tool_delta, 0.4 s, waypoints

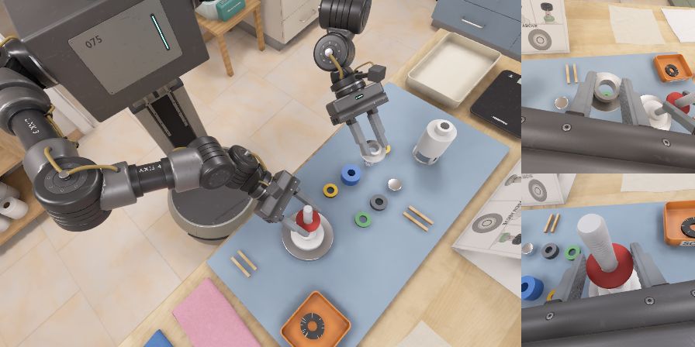R 27 688 227, 73 54 -42, -50 0 -87, 55. L 169 579 349, 36 55 -76, -91 0 -42, 30. Base. Camera 840, -11 88 45, 99 12 0

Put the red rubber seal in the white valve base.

R472500518500500500494 L500500500500500500497 B500500500
